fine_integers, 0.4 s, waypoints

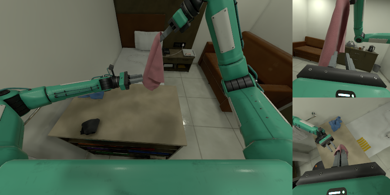R 623 -70 1337, 26 59 -77, 91 -40 0, 2. L 587 33 1139, 13 -99 11, -99 -13 0, 26. Base. Head 0 50. Camera 133 1 1504, 64 0 -77, 0 -100 0
62346,-6977,133739,-22166,-14433,-8091,201,58707,3334,113876,12179,-10652,13557,2580,0,0,0,-5,8718

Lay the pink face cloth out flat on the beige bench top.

62416,-7054,133707,-22160,-14437,-8086,279,59486,764,114219,11818,-10882,13133,2880,-2,4,2,-4,8715
